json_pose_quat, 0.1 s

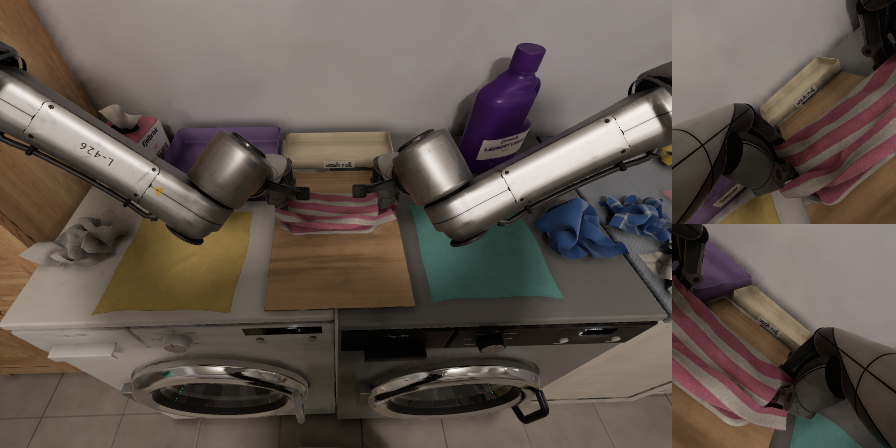R 580 -91 100, 9 0 -100, 99 10 9, 0, tips 18 48 132, 25 64 135, 6 61 135, -11 58 131. L 580 104 98, 10 1 -100, -99 10 -10, 0, tips 18 -48 132, 26 -63 136, 7 -60 134, -11 -57 131. Base. Head 0 49. Camera 134 0 552, 66 0 -76, 0 -100 0
{"right": {"position": [0.580, -0.091, 0.100], "rotation": [0.036, 0.672, 0.739, 0.031], "gripper": 0.000, "thumb": [0.018, 0.048, 0.132], "index": [0.025, 0.064, 0.135], "middle": [0.006, 0.061, 0.135], "ring": [-0.011, 0.058, 0.131]}, "left": {"position": [0.580, 0.104, 0.098], "rotation": [0.039, -0.669, 0.742, -0.031], "gripper": 0.000, "thumb": [0.018, -0.048, 0.132], "index": [0.026, -0.063, 0.136], "middle": [0.007, -0.060, 0.134], "ring": [-0.011, -0.057, 0.131]}, "base": [0.000, 0.000, 0.000], "head": [0.000, 0.851]}

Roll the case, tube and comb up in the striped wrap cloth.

{"right": {"position": [0.580, -0.090, 0.100], "thumb": [0.019, 0.066, 0.124], "index": [0.023, 0.049, 0.130], "middle": [0.006, 0.055, 0.132], "ring": [-0.011, 0.057, 0.131]}, "left": {"position": [0.579, 0.103, 0.098], "rotation": [0.038, -0.669, 0.742, -0.032], "thumb": [0.019, -0.065, 0.124], "index": [0.023, -0.048, 0.130], "middle": [0.006, -0.057, 0.132], "ring": [-0.011, -0.058, 0.131]}}
